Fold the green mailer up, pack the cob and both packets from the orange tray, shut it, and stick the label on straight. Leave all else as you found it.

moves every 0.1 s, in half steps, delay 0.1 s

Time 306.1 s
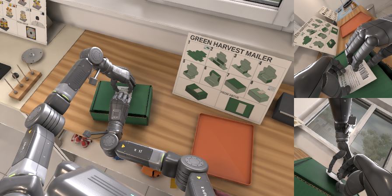C556 R467716392511560579509420559023t516524625i521563625m504563625r488563621l473566609e533699309 L469720410500600500400500506036t515479624i521427625m504428625r488428622l473425609e414674345

R497476434t499503500e513512491
R506458438t499505500e521504498 Lm500498501
R522434452t499505500e532492506
R549426469496498500500e557484509
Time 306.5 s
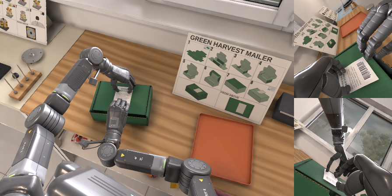C556 R466712381511560579508420559021t515527625i521563625m504563625r488563621l473566609e536701307 L469720410500600501400500505036t515478624i521427625m504428625r488428622l473425609e414674345

R577432484488494499500e585478507
R598446493482490500500e606474500
R606460498478486501500e615468491
R606472500475484500500e618462483
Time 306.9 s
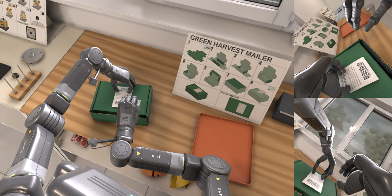C556 R478700376509564576507423564018t515530625i521563625m504563625r488564621l473566609e552697307 L469720410500600501400500505036t515478624i521427625m504428625r488428622l473425609e414674345

R606478503473484501500e615456473 Lt498499500
R607482505473484501500e613450465
R608486507473484501500e611442457
R582492502478486501500 Lm501498502
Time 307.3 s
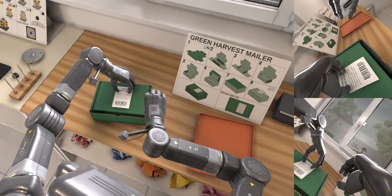C556 R503694376499579561498439579018t515530625i521563625m504563625r488564621l473566609e577688301 L469720410500600501400500505036t515478625i521427625m504428625r488428622l473425609e414674345

R541494501 Lt498499500
hold
Lm500496501
hold
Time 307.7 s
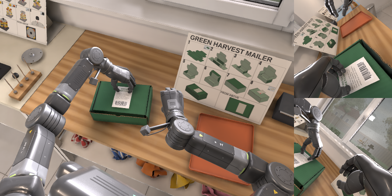C556 R514694375495585553493447584018t515530625i521563625m504563625r488564621l473566609e588682296 L469719410500600501400500505035t515479625i521427625m504429625r488428622l473425609e414674345

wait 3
Lm500496501
Lt499500499
hold
Lt499501500m500496502
L499506494
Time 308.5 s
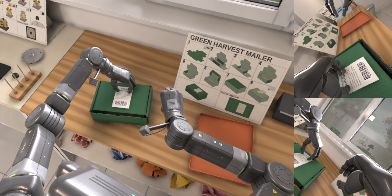C556 R513694376495585553493447584018t515530625i521563625m504563625r488564621l473566609e588682296 L469720410500600501400500505035t514478624i521428625m504428625r488428622l473425609e414674345

L498494483i499500500e480500497
R499498498 L498484470t500501500
L495486460t501500500
L495496457m500502499
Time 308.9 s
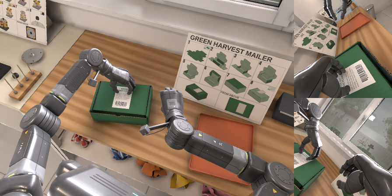C556 R513694376495585553493447584018t515530625i521563625m504563625r488564621l473566609e588682296 L469718408500600500400500506038t514479624i521427625m504424627r488428622l473425609e409674344

L497512472m500503498
L500520487
L500514496
L499506494m500501500
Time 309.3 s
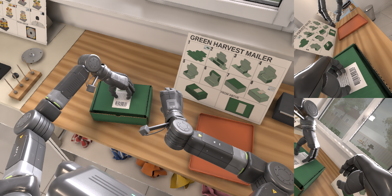C556 R513694375495585553493447584018t515530625i521563625m504563625r488564621l473566609e588682296 L468720402500600501400500506037t514479624i520428625m504427625r488428622l473425609e404678341

L499494480t501497500i501501500
L496482463t502492499i500503500
L495482455t501490499i500505500m500502500
L493496456t500503500i500499500m500500501
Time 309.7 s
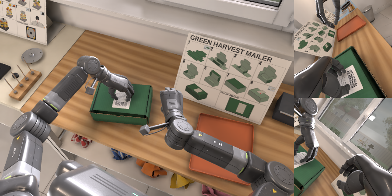C556 R513694376495585553493447584018t515530625i521563625m504563625r488564621l473566609e588682296 L468719398500600500400500506033t515476624i521429625m504428625r488428622l473425609e400679340

L498516470
L501522486m500499500
L500516496
L498506496
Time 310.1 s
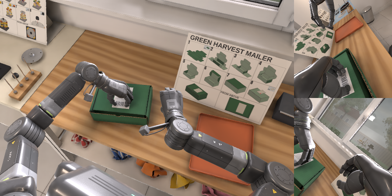C556 R513694376495585553493447584018t515530625i521563625m504563625r488564621l473566609e588682296 L467720392501600501400501506034t515478624i521428625m504429625r488428622l473425609e396681337

L497488499t500501501m500498501
L494466501
R499498498 L476444510
L453438518
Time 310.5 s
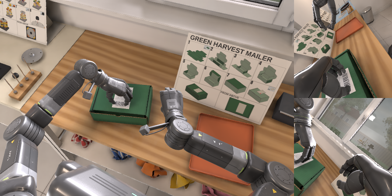C556 R513694376495585553493447584018t515530625i521563625m504563625r488564621l473566609e588682296 L466716393500600500400500506037t515479625i521428625m504427626r488428622l473425609e395680337

L426444519e469464501
L409454516500498500500m500501500e457468491
L402458511501488497500e447476481
L400460508500480496500
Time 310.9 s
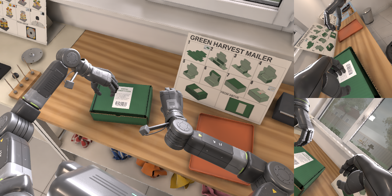C556 R513694376495585553493447584018t515530625i521563625m504563625r488564621l473566609e588682296 L450705397501600500400501504036t515479625i521428625m504428626r488428622l473425609e389673337

L412464504502472495500
L428470504501466493500
L440476502502464492500
L447482499502464492500
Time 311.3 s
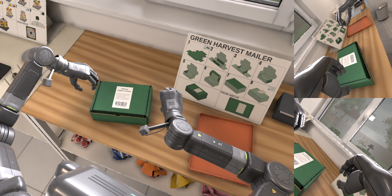C556 R513694376495585553493447584018t515530625i521563625m504563625r488564621l473566609e588682296 L432699399505600502402506482036t515479625i521428625m504428626r488428622l473425609e377671330

L455484497502464492500
L460488496502464492500
L466492495502466495500
L470492495502468495500
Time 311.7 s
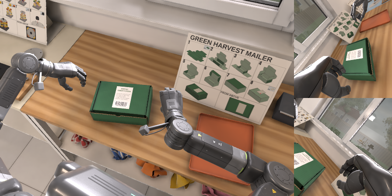C556 R513694376495585553493447584018t515530625i521563625m504563625r488564621l473566609e588682296 L424696399510599505409511460036t515479625i521428625m504428626r488428622l473425609e367670321

L483494498502478495500
L495496498
hold
hold
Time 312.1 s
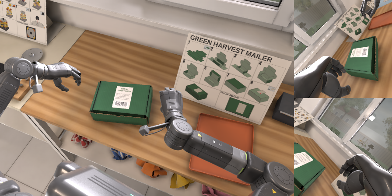C556 R513694376495585553493447584018t515530625i521563625m504563625r488564621l473566609e588682296 L419696399512599508417514446036t515479625i521428625m504428626r488428622l473425609e362669316

hold
hold
hold
hold
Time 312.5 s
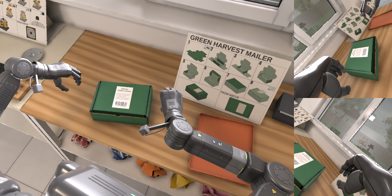C556 R513694376495585553493447584018t515530625i521563625m504563625r488564621l473566609e588682296 L419696399512599508417514447036t515479625i521428625m504428626r488428622l473425609e362669316

hold
hold
hold
hold
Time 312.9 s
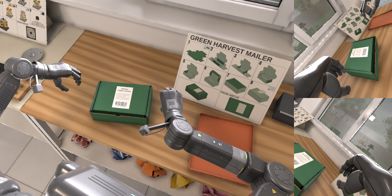C556 R513694376495585553493447584018t515530625i521563625m504563625r488564621l473566609e588682296 L419696399512599508417514447036t515479625i521428625m504428626r488428622l473425609e362669316

done
